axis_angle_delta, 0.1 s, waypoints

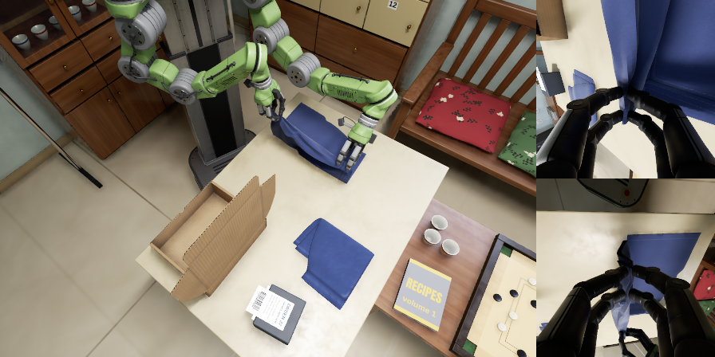R 345 98 158, 10 20 -97, -43 89 14, 1, tips 18 -3 146, 18 14 146, -18 10 146, -18 -7 146. L 616 228 89, 25 -56 -79, -32 72 -61, 0, tips 18 6 146, 18 -10 146, -18 -8 147, -18 9 146. Base. Camera 1013 -285 995, -46 24 -86, 49 87 -2

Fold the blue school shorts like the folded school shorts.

right position: -0.1 0.0 -0.5; rotation: -0.21 0.93 0.29 1.6; gripper: 0.0; thumb: 0.1 2.7 -1.7; index: 0.0 -3.8 -2.4; middle: 0.0 -3.9 -2.6; ring: 0.0 3.7 -2.7
left position: -0.1 0.1 -0.2; rotation: -0.73 -0.61 0.29 0.6; gripper: 0.0; thumb: 0.0 -2.7 -1.7; index: 0.0 3.8 -2.6; middle: 0.0 3.8 -2.7; ring: 0.0 -3.7 -2.5
base: 0.0 0.1 0.0
